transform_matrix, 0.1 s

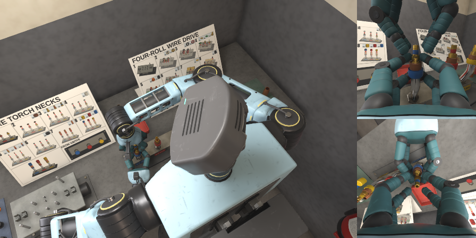R 366 120 163, 4 -9 -100, 41 91 -6, 22, tips 18 -19 131, 19 19 131, -19 19 131, -19 -19 131. L 368 118 119, 90 -38 22, -39 -92 0, 12, tips 19 12 131, 19 -16 131, -19 -7 130, -19 5 130. Base. Camera -88 165 1079, 45 -23 -86, -49 -87 -2
right matrix: -0.911 0.411 0.036 0.366 0.407 0.909 -0.086 0.120 -0.068 -0.064 -0.996 0.163; gripper: 0.022; thumb: 0.018 -0.019 0.131; index: 0.019 0.019 0.131; middle: -0.019 0.019 0.131; ring: -0.019 -0.019 0.131
left matrix: -0.201 -0.390 0.899 0.368 0.086 -0.921 -0.380 0.118 0.976 0.001 0.219 0.119; gripper: 0.012; thumb: 0.019 0.012 0.131; index: 0.019 -0.016 0.131; middle: -0.019 -0.007 0.130; ring: -0.019 0.005 0.130
base: 0.000 0.000 0.000

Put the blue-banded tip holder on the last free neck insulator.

right matrix: -0.912 0.410 0.014 0.371 0.409 0.911 -0.060 0.119 -0.037 -0.049 -0.998 0.165
left gripper: 0.000; thumb: 0.019 0.006 0.129; index: 0.019 -0.008 0.128; middle: -0.019 0.002 0.126; ring: -0.019 -0.004 0.127
